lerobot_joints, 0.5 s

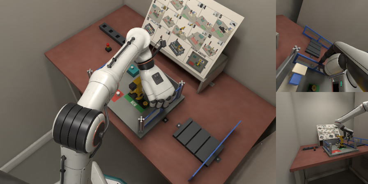R joints -39 23 87 -74 120 88, 533 202 116, -1 -10 -99, 6 -99 10, 0, tips 22 54 176, 25 77 179, 9 64 89, -14 61 79, -31 60 72. Torso joints 425. Base. Camera 200 -142 956, 28 45 -85, 85 -52 0
{"j1.pos": -38.7, "j2.pos": 22.6, "j3.pos": 87.3, "j4.pos": -74.4, "j5.pos": 120.2, "j6.pos": 87.6, "grip.pos": 0, "thumb_x.pos": 22.0, "thumb_y.pos": 53.7, "thumb_z.pos": 176.5, "index_x.pos": 25.0, "index_y.pos": 76.8, "index_z.pos": 179.0, "middle_x.pos": 9.3, "middle_y.pos": 64.3, "middle_z.pos": 88.9, "ring_x.pos": -14.2, "ring_y.pos": 60.6, "ring_z.pos": 79.3, "little_x.pos": -31.2, "little_y.pos": 59.6, "little_z.pos": 72.1, "t1.pos": 424.6, "forward.pos": 0.0, "left.pos": 0.0, "turn_left.pos": 0.0}

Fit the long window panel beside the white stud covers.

{"j1.pos": -38.5, "j2.pos": 21.5, "j3.pos": 85.3, "j4.pos": -77.0, "j5.pos": 124.1, "j6.pos": 83.4, "grip.pos": 4, "thumb_x.pos": 22.0, "thumb_y.pos": 46.5, "thumb_z.pos": 176.3, "index_x.pos": 23.0, "index_y.pos": 85.3, "index_z.pos": 178.1, "middle_x.pos": 9.3, "middle_y.pos": 61.0, "middle_z.pos": 98.3, "ring_x.pos": -14.2, "ring_y.pos": 57.5, "ring_z.pos": 90.0, "little_x.pos": -30.5, "little_y.pos": 56.6, "little_z.pos": 80.4, "t1.pos": 424.8, "forward.pos": 0.0, "left.pos": -0.3, "turn_left.pos": 0.0}
